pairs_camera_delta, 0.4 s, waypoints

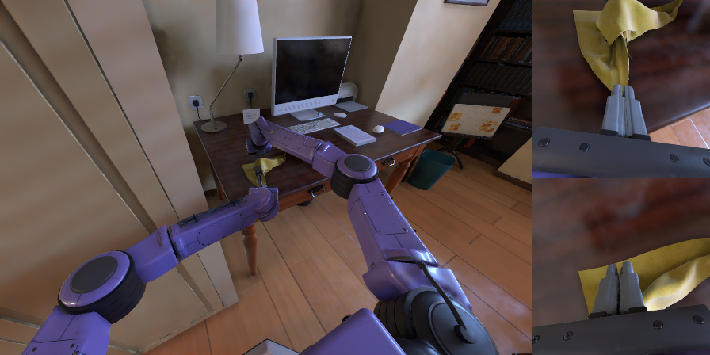R -44 -94 814, -13 34 93, 96 -17 20, 6. L -8 47 691, 1 -13 99, 100 1 -1, 2. Camera 503, 0 -76 -65

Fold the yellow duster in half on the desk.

R: position x=-1 y=-6 z=+3 rotation rx=+1.4 ry=-0.3 rz=+0.2 grip=-1 | L: position x=+2 y=+3 z=-2 rotation rx=-0.8 ry=+0.3 rz=+0.0 grip=-2
